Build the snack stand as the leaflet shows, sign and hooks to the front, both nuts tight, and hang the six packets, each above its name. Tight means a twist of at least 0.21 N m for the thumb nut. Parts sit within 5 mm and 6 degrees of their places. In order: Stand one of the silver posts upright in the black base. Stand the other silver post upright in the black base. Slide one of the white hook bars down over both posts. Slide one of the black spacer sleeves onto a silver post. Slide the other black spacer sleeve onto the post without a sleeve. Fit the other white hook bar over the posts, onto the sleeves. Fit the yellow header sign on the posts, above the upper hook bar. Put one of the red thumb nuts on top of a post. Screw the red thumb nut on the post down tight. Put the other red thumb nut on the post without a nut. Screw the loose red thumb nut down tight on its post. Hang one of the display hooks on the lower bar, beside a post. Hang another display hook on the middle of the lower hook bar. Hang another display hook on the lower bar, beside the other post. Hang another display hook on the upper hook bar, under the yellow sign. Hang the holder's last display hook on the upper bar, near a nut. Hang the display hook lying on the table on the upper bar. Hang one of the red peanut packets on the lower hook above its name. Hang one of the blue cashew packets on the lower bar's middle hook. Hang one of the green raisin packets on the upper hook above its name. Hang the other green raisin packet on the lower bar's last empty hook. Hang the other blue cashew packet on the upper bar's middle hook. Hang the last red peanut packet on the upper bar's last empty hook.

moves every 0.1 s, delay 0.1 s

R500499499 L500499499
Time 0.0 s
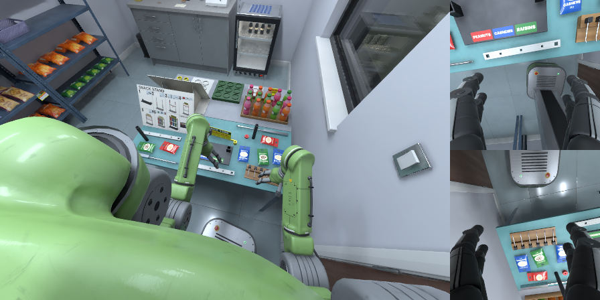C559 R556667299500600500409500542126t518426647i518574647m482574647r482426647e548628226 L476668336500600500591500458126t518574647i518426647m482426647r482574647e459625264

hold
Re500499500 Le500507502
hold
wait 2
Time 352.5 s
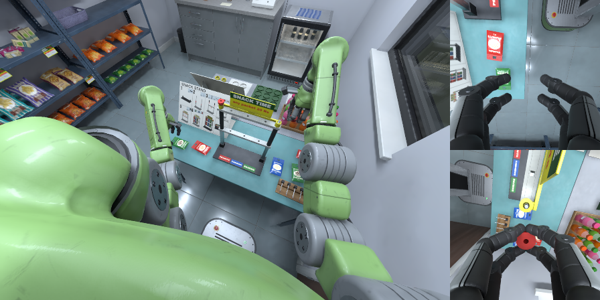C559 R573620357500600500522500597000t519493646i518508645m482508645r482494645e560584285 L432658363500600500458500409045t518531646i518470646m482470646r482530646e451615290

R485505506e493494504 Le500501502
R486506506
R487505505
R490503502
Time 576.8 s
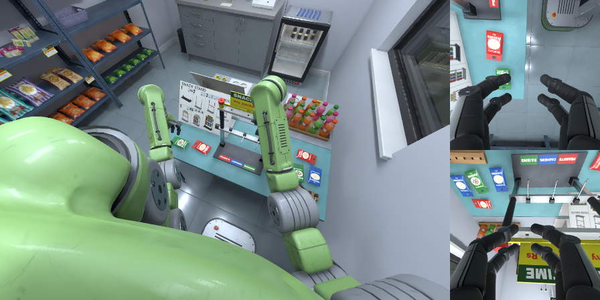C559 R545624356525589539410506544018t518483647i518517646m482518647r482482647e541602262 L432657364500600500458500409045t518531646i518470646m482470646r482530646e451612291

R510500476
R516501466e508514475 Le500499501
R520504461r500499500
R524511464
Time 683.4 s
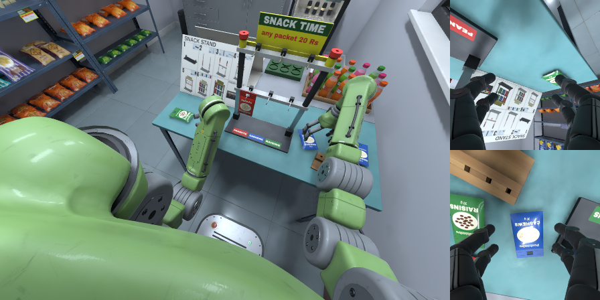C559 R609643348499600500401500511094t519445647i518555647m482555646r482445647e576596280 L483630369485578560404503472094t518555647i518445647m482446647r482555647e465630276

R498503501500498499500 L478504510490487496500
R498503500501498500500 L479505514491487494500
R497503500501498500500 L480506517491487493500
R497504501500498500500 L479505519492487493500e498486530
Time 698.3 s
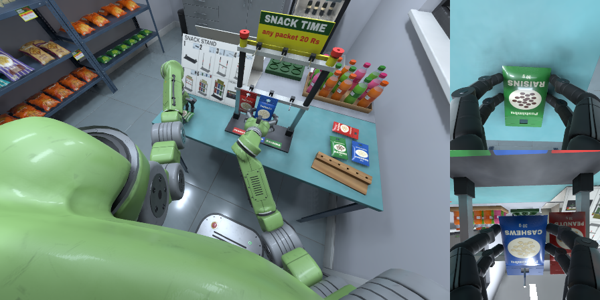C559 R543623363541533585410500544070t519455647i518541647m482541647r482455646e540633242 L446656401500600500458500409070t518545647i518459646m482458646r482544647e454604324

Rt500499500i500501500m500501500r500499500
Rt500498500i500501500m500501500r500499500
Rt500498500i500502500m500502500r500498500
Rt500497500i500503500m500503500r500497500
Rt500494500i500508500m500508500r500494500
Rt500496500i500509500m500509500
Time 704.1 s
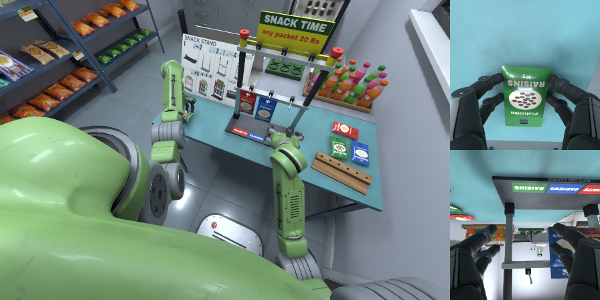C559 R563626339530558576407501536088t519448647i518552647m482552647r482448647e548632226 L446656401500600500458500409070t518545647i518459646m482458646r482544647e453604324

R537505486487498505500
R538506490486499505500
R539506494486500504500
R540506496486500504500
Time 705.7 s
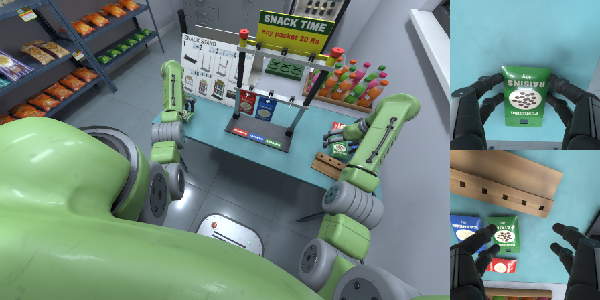C559 R627639334503599513404499530088t519448647i518552647m482552647r482448647e581601266 L446656400500600500458500409070t518545647i518459646m482458646r482544647e453604324

R525514512493500501500
R518516509496500500500
R511516505
R506513503500500499500
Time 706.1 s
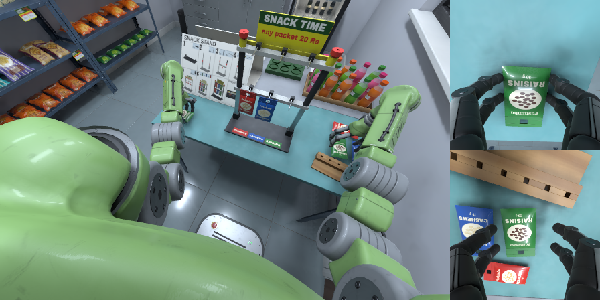C559 R638645338500600500404500530088t519448647i518552647m482552647r482448647e591591277 L446656400500600500458500409070t518545647i518459646m482458646r482544647e453604323

R502508501
hold
hold
hold
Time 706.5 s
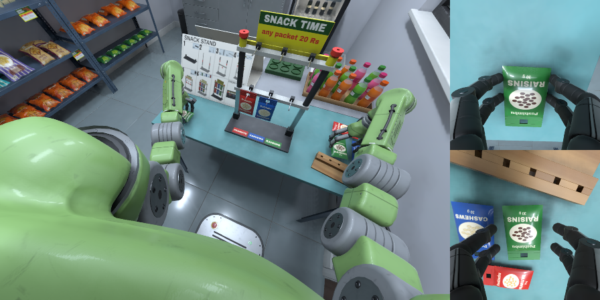C559 R640649339500600500405500530088t519448647i518552647m482552647r482448647e593591278 L446656400500600500458500409070t518545647i518459646m482458646r482544647e453604323

hold
hold
hold
R499499499
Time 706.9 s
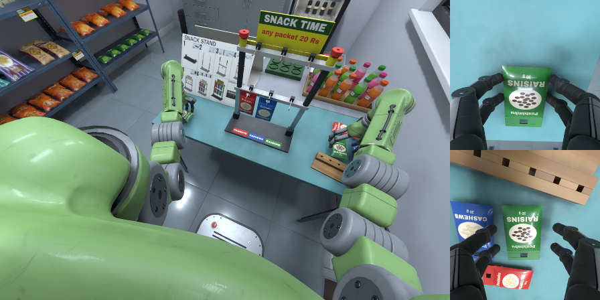C559 R640649340500600500404500530088t519448647i518552647m482552647r482448647e592591278 L446656400500600500458500409070t518545647i518459646m482458646r482544647e453604323

hold
hold
hold
R499501499
R499503499
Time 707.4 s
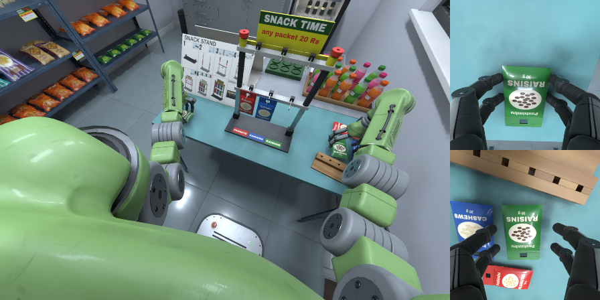C559 R640649340500600500404500530088t519448647i518552647m482552647r482448647e592591278 L446656400500600500458500409070t518545647i518459646m482458646r482544647e453604323

R499505498
R499506498500501500500
R499506498
R499505499
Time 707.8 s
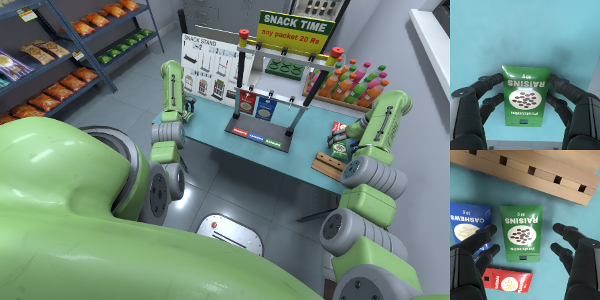C559 R639651340500600500405500530088t519448647i518552647m482552647r482448647e592593278 L446656400500600500458500409070t518545647i518459646m482458646r482544647e453604323

R499504499
R499504500
R499505499
R499505499
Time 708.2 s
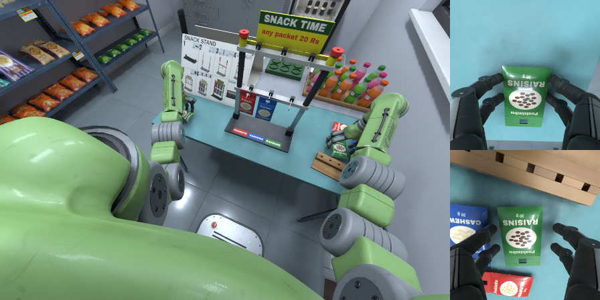C559 R639654340500600500405500530088t519448647i518552647m482552647r482448647e592593278 L446656400500600500458500409070t518545647i518459646m482458646r482544647e453604323

R498504499
R497503499
R496504499
R496505500
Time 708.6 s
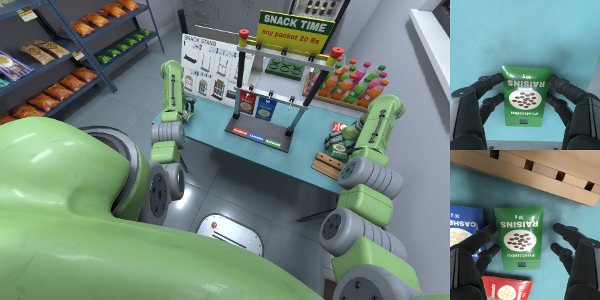C559 R638656340500600500405500530088t519448647i518552647m482552647r482448647e592595278 L446656400500600500458500409070t518545647i518459646m482458646r482544647e453604323

hold
hold
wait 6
R499499498t500505500i500495500m500496500r500505500
Rm500495500
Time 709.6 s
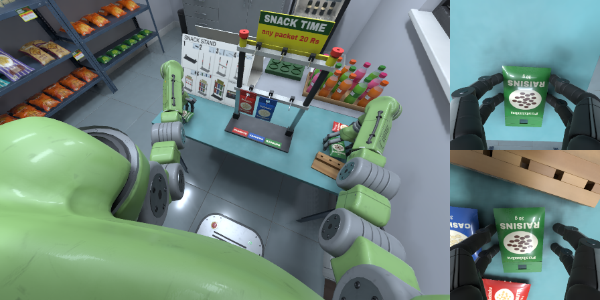C559 R638657340500600500405500530088t519448647i518552647m482552647r482448647e591595278 L446656400500600500458500409070t518545647i518459646m482458646r482544647e453604324

Ri500495500m500495500r500505500
Ri500495500m500495500r500505500
Rt500501500i500495500m500495500r500505500
Rt500502500i500495500m500495500r500505500
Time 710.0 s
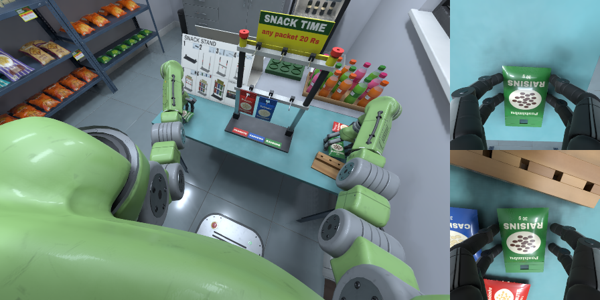C559 R637657340500600500405500530078t519453647i518547646m482547647r482454646e591595278 L446656400500600500458500409070t518545647i518459646m482458646r482544647e453604323

Rt500503500i500495500m500495500r500505500
Rt500503500i500495500m500499500r500501500
Rt500504500i500499500
Rt500501500i500497500m500496500r500504500
Rt500504500i500491500m500490500r500510500
Rt500505499i500490499m500489499r500511499
Rm500490499r500510499
Rm500491499
R500497499
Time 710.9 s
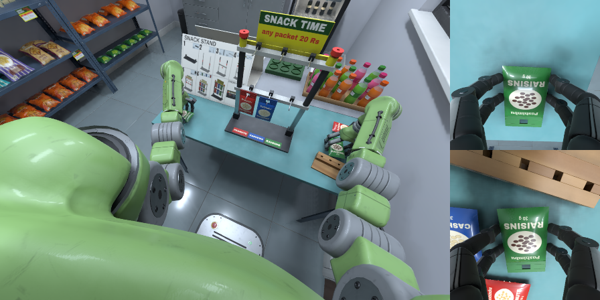C559 R637657340500600500405500530070t519456646i518542646m482542646r482457646e591595278 L446656400500600500458500409070t518545647i518459646m482458646r482544647e453604323

R499491500
R498482501
R496474500501500500500
R494468498502500499500
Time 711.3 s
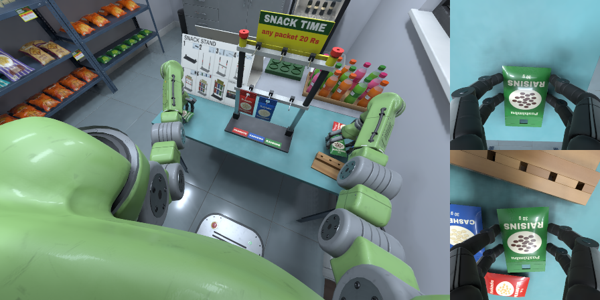C559 R637652341500600500405500531070t519456646i518542646m482542646r482457646e591594278 L446656400500600500458500409070t518545647i518459646m482458646r482544647e453604323

R488470493505500498500
R482474489509501498500
R476478485511501497500
R472479483513501496500
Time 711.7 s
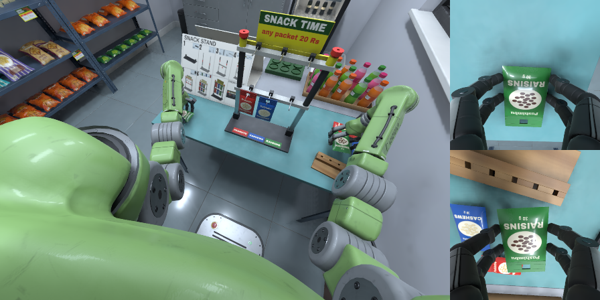C559 R631640339504599510405501532070t519456646i518542646m482542646r482457646e586596272 L446656400500600500458500409070t518545647i518459646m482458646r482544647e453604323

R470481482514501496500
R470482483514501497500
R470484482514501497500
R469484481514501496500
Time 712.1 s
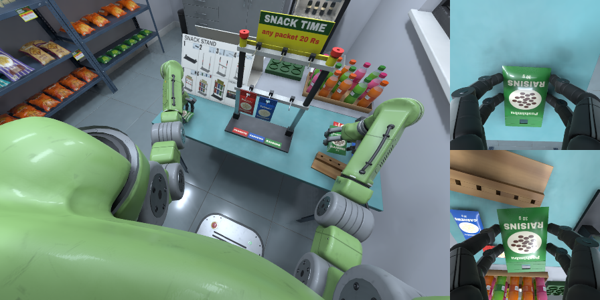C559 R619632333512595530406501533070t519456646i518542646m482542646r482457646e574606258 L446656400500600500458500409070t518545647i518459646m482458646r482544647e453604324

R468483481514501496500
R467481484514501496500
R468480488514501497500
R469480492513501496500e481516478 Le500499501
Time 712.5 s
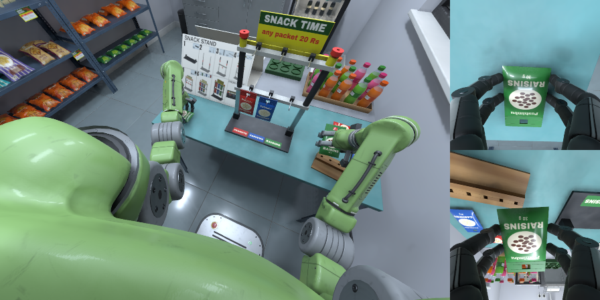C559 R606624327519585549406501535070t519456646i518542646m482542646r482457646e562615244 L446656401500600500458500409070t518545647i518459646m482458646r482544647e453604324

R470481496512501496500
R470480500512501496500
R469478502512501496500
R468479502512501496500
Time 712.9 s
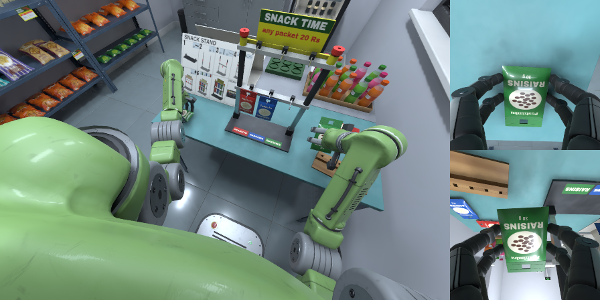C559 R593614327526573563407501537070t519456646i518542646m482542646r482457646e555619235 L446655401500600500458500409070t518545647i518459646m482458646r482544647e453603324

R469480502512501496500
R469479502512501496500
R469480502512501496500
R469480503512501496500
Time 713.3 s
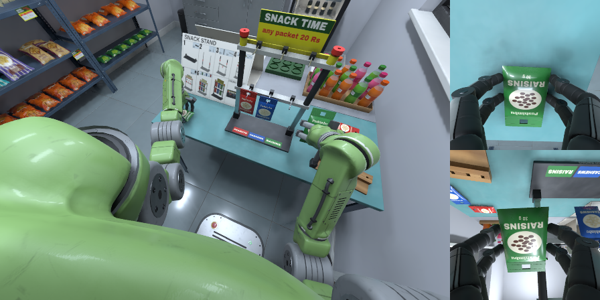C559 R580605329532560574408501539070t519456646i518542646m482542646r482457646e550623230 L446656401500600500458500409070t518545647i518459646m482458646r482544647e453603324

R470480506511501496500
R472480509511501496500
R474479512511501496500
R475479513511501496500
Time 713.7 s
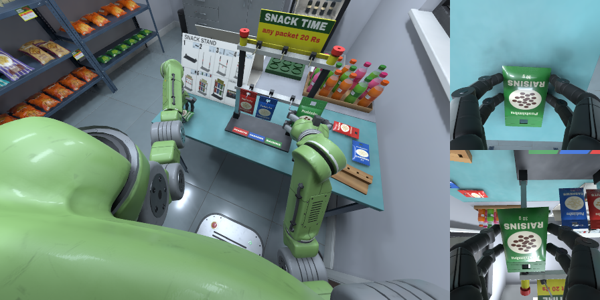C559 R568596333537545581409501541070t519456646i518542646m482542646r482457646e548625230 L446656401500600500458500409070t518545647i518459646m482458646r482544647e453603324

R478480513510501496500
R482482512509501496500
R486487509507501497500
R490491505505500498500
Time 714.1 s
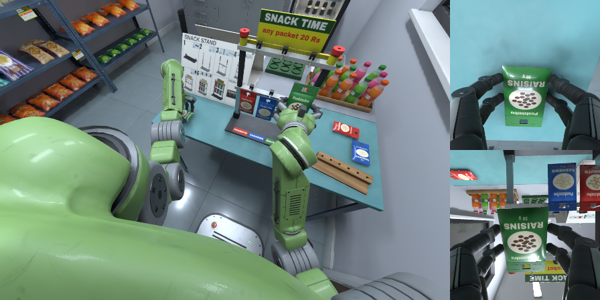C559 R559588339541532585410501543070t519456646i518542646m482542646r482457646e545626235 L446656401500600500458500409070t518545647i518459646m482458646r482544647e453603324

R495495502503500499500
hold
hold
hold
hold
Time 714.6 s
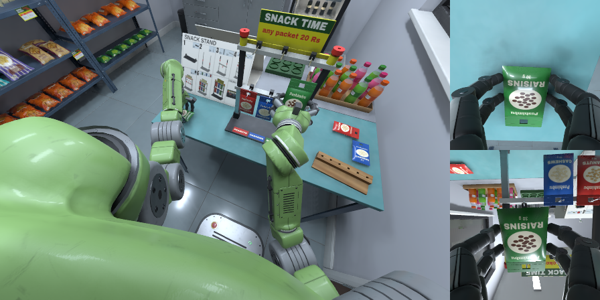C559 R557586340542528586410500543070t519456646i518542646m482542646r482457646e544626236 L446656401500600500458500409070t518545647i518459646m482458646r482544647e453603324

R501499498
R502499498
R502500498
hold
hold
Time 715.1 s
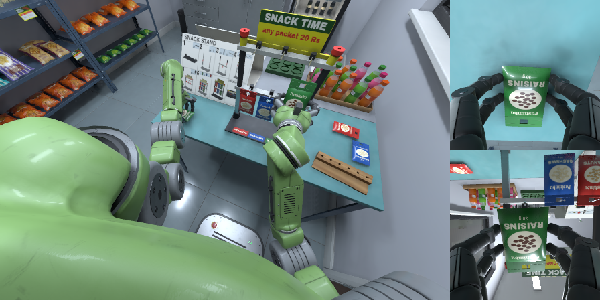C559 R557586340542528586410500543070t519456646i518542646m482542646r482457646e544626236 L446656401500600500458500409070t518545647i518459646m482458646r482544647e453603324

hold
R501496500e501494499 Le500496500
R501492502501500500500
R501489504
R502488505502500499500
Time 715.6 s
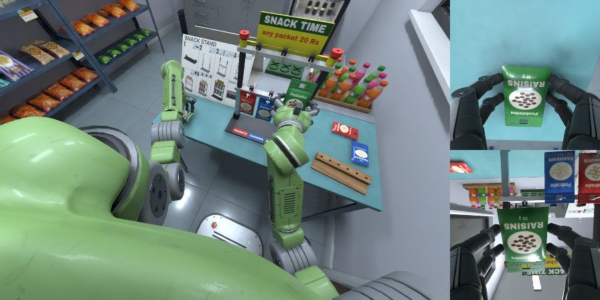C559 R557586341542528587410500543070t519456646i518542646m482542646r482457646e544626236 L446657401500600500458500409070t518545647i518459646m482458646r482544647e453603324

R502485507
R503486507502500500500
R503488507
R503491507
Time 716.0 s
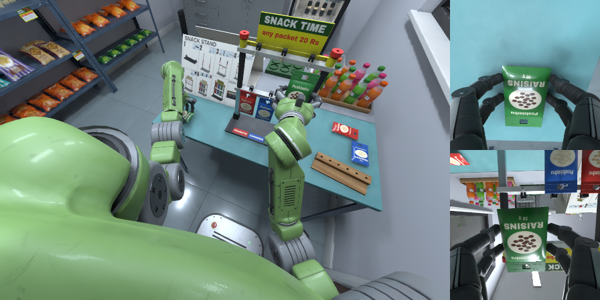C559 R558581344542526587410500543070t519456646i518542646m482542646r482457646e543624241 L446657401500600500458500409070t518545647i518459646m482458646r482544647e453603324

R503494506
R503497504
R502498502
hold
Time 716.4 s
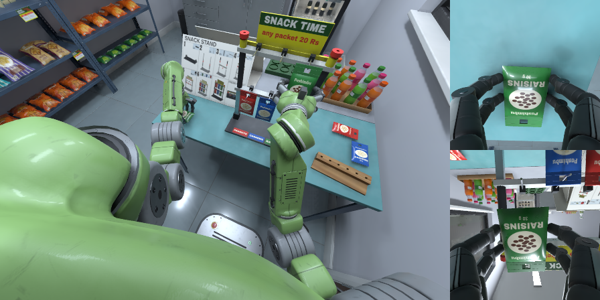C559 R559579347542525587410500543070t519456646i518542646m482542646r482457646e543622244 L446657401500600500458500409070t518545647i518459646m482458646r482544647e453603324

hold
hold
R501500499501500499500
R502501501
R503501502500501499500
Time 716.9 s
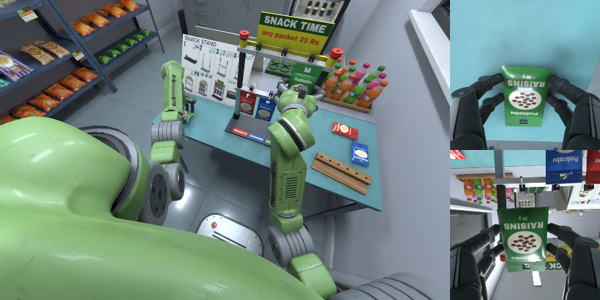C559 R560578348542525587410500543070t519456646i518542646m482542646r482457646e543623244 L446657401500600500458500409070t518545647i518459646m482458646r482544647e453603324

R503501503
R503501504
R503501504
R503501503501500500500
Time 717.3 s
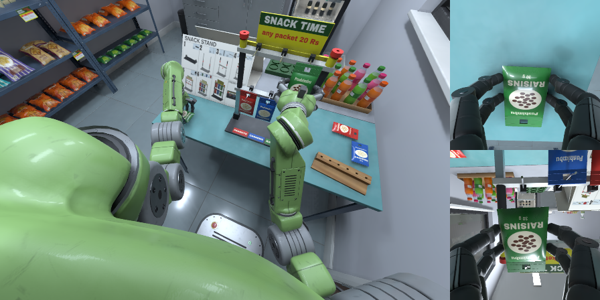C559 R561579350543524587410501544070t519456646i518542646m482542646r482457646e543623245 L446657401500600500458500409070t518545647i518459646m482458646r482544647e453603324

R503502502
R503502503502500499500
R503502503502500499500
R503501503503500499500
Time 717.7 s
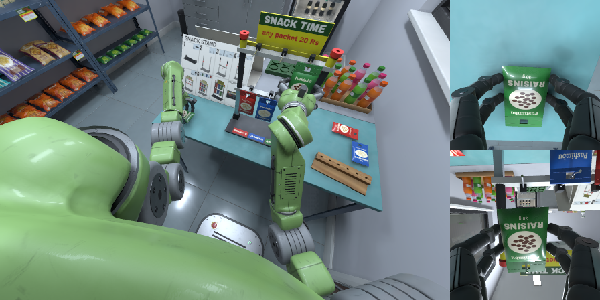C559 R562580352543523587410501544070t519456646i518542646m482542646r482457646e544623245 L446657401500600500458500409070t518545647i518459646m482458646r482544647e453603324

R504500504503500499500
R504500504503500499500
R504500504503500499500
R503500504503500498500
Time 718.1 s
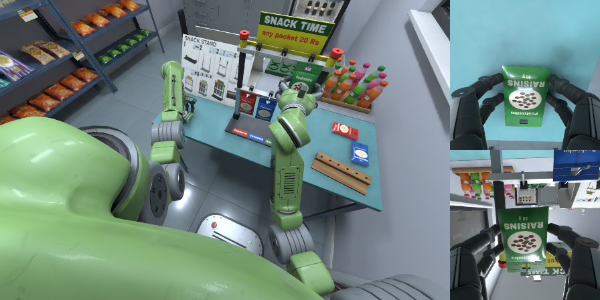C559 R563581354544519588410501544070t519456646i518542646m482542646r482457646e544624245 L446657401500600500458500409070t518545647i518459646m482458646r482544647e453603324

R503500503504500498500
R503501503504500499500
R504501504504500499500
R504500504503500498500
